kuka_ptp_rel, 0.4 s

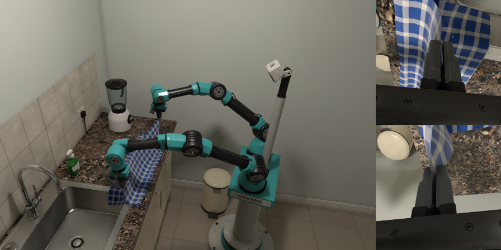R joints -30 54 55 -17 84 -67, 714 35 1097, -5 -2 -100, 98 18 -5, 2. L joints 22 44 49 -20 86 81, 651 637 1037, -11 -2 -99, 98 18 -12, 2. Camera 13 1561 2135, 26 -80 -55, -94 -34 5

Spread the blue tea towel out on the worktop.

R: PTP_REL {A1 -1.50, A2 -8.54, A3 16.72, A4 0.38, A5 -6.97, A6 3.58}
R: GRIP(0.0)
L: PTP_REL {A1 -0.03, A2 -4.14, A3 5.89, A4 0.07, A5 -0.61, A6 0.60}
L: GRIP(0.0)
